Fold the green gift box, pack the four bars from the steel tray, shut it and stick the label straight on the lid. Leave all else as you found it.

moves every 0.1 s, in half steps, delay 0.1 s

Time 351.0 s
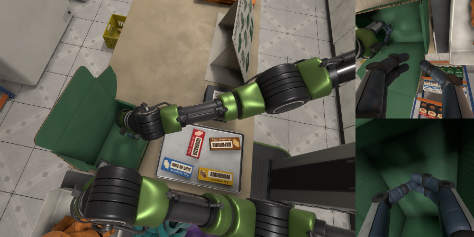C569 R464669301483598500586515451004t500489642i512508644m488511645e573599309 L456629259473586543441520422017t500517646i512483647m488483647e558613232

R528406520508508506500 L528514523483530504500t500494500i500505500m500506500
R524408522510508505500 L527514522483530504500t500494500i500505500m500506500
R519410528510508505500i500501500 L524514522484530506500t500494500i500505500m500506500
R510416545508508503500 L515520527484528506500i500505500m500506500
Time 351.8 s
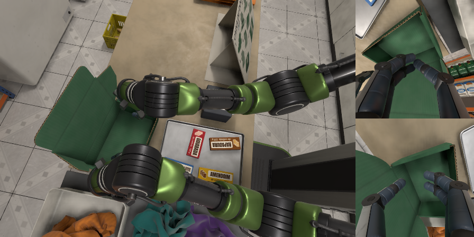C569 R469638315476596511580526446034t500474646i512525647m488525647e580608313 L462636268482593532416502446000t500506646i512493647m488495647e564617236

R491436584507506505500 L497538537484526506500t500478486i500517491m500518490
R491436584507506505500 L499536535484528506500t500478486i500517491m500519490
R487438580507506505500 L499536535484528506500
R479458561 L499544533484528506500
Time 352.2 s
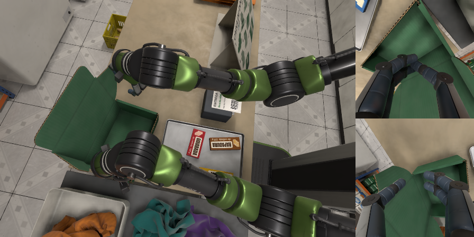C569 R467627330474595517577531444034t500474646i512525647m488525647e577606318 L461643275484595526408495461000t500500642i512497645m488498645e564616239

R469482537 L499552530484526506500t500482489
R463498521 L500556524485526505500
R461504516 L500556524485528505500
R459506514 L500554524484528506500
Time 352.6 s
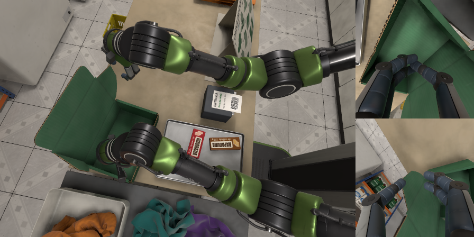C569 R461622339474595519576532444034t500474646i512525647m488525647e572600321 L461652280485597518403489478000t500500642i512497645m488499645e565616241

R462508514 L500552524484528506500
R475512508 L499552520488522505500
R490518501 L497554515493514504500
R499524496 L496554511494510502500
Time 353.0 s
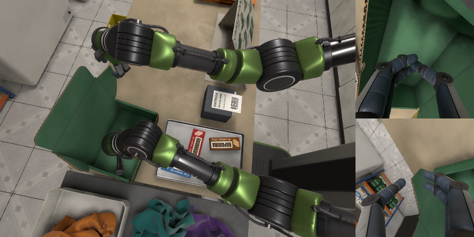C569 R454624341474595519576532444034t500474646i512525647m488525647e567592323 L460662284485598511401486496000t500500642i512497645m488499645e565615243

R500524494 L497552508496508501500
R503524495 L498542504
R506520495 L501534502
R509518495 L503528500
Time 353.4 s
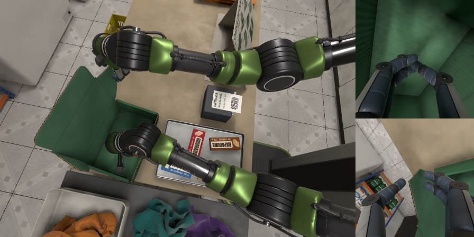C569 R454628341474595519576532444034t500474646i512525647m488525647e568593322 L459672286485598509401485502000t500500642i512497645m488499645e564614244

R510518494 L503524500
R510518494 L503524500i500514493
R508518493 L503530500
R502514496
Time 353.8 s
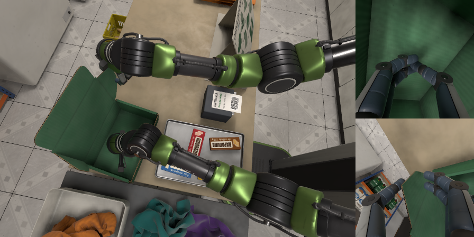C569 R455632339473594519576533444034t500474646i512525647m488525647e569595322 L459675286484598509401484502000t500500642i512498643m488499645e563613245

hold
L504530499
L504530499
hold
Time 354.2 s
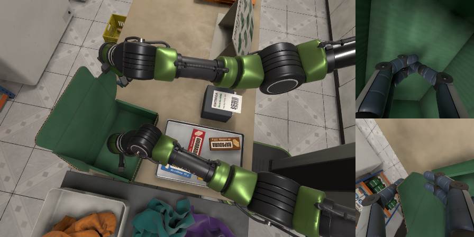C569 R456633339473594519576533444034t500474646i512525647m488525647e569595321 L459675286484598509401483501000t500499642i512498643m488499645e563613245

hold
hold
R497500500
R494500500
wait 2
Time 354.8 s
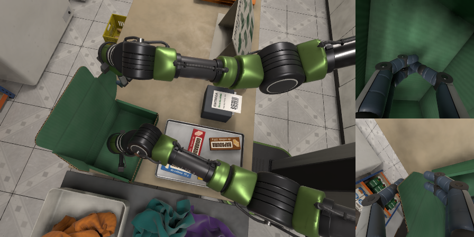C569 R455633339473594519576533444034t500474646i512525647m488525647e569595321 L459675286484598509401483502000t500499641i512498643m488499645e563613245

hold
R504500499
R512498495
R520498493
R526500491
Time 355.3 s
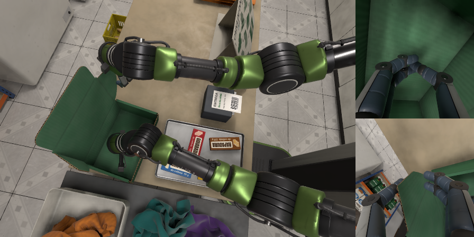C569 R456633338473594519576533444034t500474646i512525647m488525647e569595321 L459675286484598509401483501000t500499641i512498643m488499645e563613245

R533502490
R539504487
R541504486496506501500t500501499
R539506484490512501500
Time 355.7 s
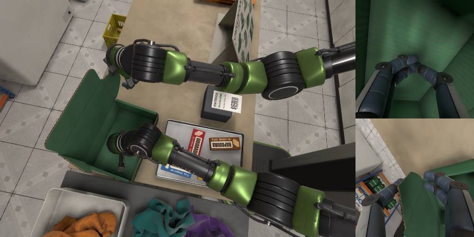C569 R462633336473594519576533444035t500473646i512525647m488525647e574602320 L459675286484598509401483501000t500499641i512498643m488499645e563613245

R535510483484520503500t500502499
R533512480481524506500t500503499
R528512481478526506500
R526514481477528507500
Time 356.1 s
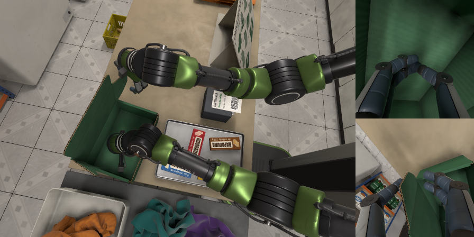C569 R468634333472595514569530434035t500472645i512525647m488525647e579608320 L459675286484598509401483501000t500499641i512498643m488499645e563612245

R519510479474532507500t500503500
R513508478477532507500
R505504485483522504500t500503500
R502504493t500504500
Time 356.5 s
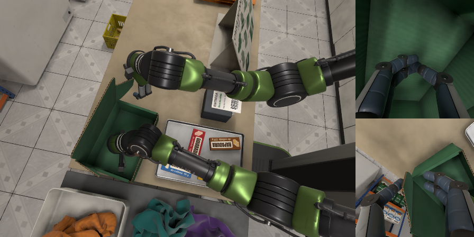C569 R472635329469595505554522418035t500473645i512525647m488525647e581610319 L459675286484598509401483502000t500499641i512498643m488499645e563612245

hold
hold
hold
R498506494491508502500t500502499
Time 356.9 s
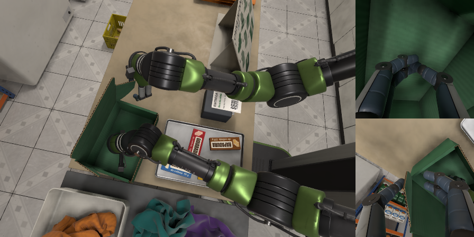C569 R473635328468595503550519415033t500475646i512525647m488525647e581610319 L459675286484598509401483502000t500499641i512498643m488499645e563612245

R497508487482518507500
R494506481478524511500
R493500477477526510500
R488494474477526510500t500501500
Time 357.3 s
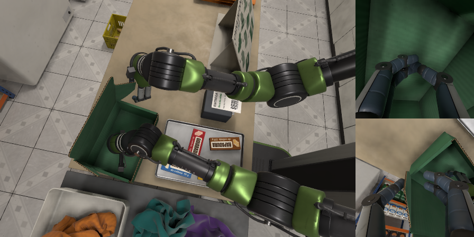C569 R472636327465594498541514410033t500475645i512525647m488525647e581611319 L459675286484598509401483502000t500499641i512498643m488499645e563612245

R485490471475526511500
R481488469475524511500
R478486466475524511500
R474486464477524510500
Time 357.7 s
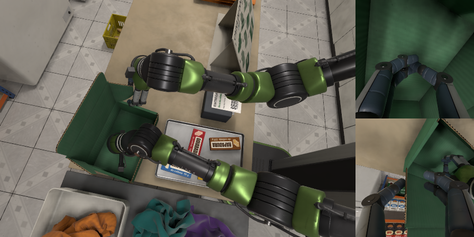C569 R470634321458590490526502403033t500474645i512525647m488525647e580609318 L459675286484598509401483502000t500499641i512498643m488499645e563612245

R471486464478526511500
R470490468478526511500
R468490472476526512500
R465490478475524511500
